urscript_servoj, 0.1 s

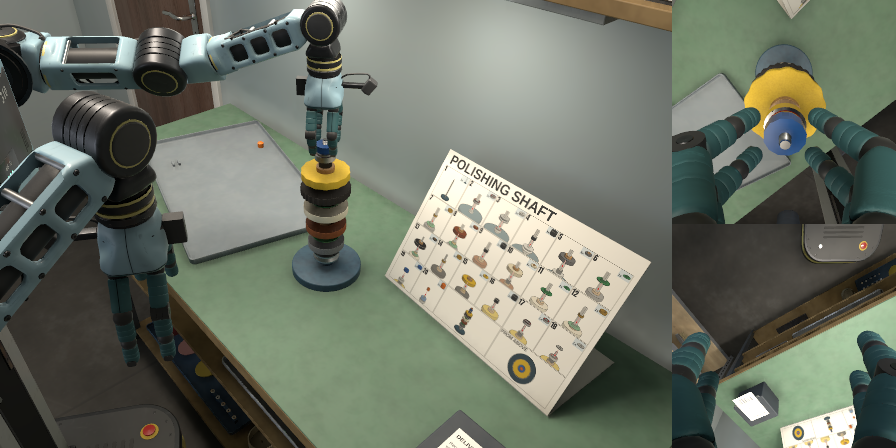R joints 48 81 -21 128 -77 116 135, 339 -333 352, 0 0 -100, 0 100 0, 112, tips 19 -66 131, 19 66 131, -19 66 131, -19 -66 131. L joints 83 -7 -30 32 31 -112 95, 617 85 312, 0 0 -100, -31 -95 0, 37, tips 19 27 131, 19 -26 131, -19 -26 131, -19 26 131. Torso joints 743. Base. Camera 453 -816 812, 16 78 -60, 98 -20 0
servoj([0.8414, 1.4211, -0.3584, 2.2257, -1.3419, 2.0162, 2.3648]) # right
rq_move(0) # right
set_thumb([0.019, -0.066, 0.131]) # right
set_index([0.019, 0.066, 0.131]) # right
set_middle([-0.019, 0.066, 0.131]) # right
set_ring([-0.019, -0.066, 0.131]) # right
servoj([1.4554, -0.1223, -0.5197, 0.5643, 0.5480, -1.9467, 1.6633]) # left
rq_move(172) # left
set_thumb([0.019, 0.027, 0.131]) # left
set_index([0.019, -0.026, 0.131]) # left
set_middle([-0.019, -0.026, 0.131]) # left
set_ring([-0.019, 0.026, 0.131]) # left
set_torso([0.743])
set_base([0.000, 0.000, 0.0000])

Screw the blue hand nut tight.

servoj([0.8510, 1.4167, -0.3611, 2.2227, -1.3398, 2.0233, 2.3665]) # right
servoj([1.4621, -0.1417, -0.4792, 0.5418, 0.4940, -1.9482, 2.2587]) # left
rq_move(171) # left
set_thumb([0.018, 0.027, 0.131]) # left
set_middle([-0.019, -0.027, 0.131]) # left
set_ring([-0.019, 0.026, 0.132]) # left
set_torso([0.741])
set_base([0.000, 0.000, -0.0001])
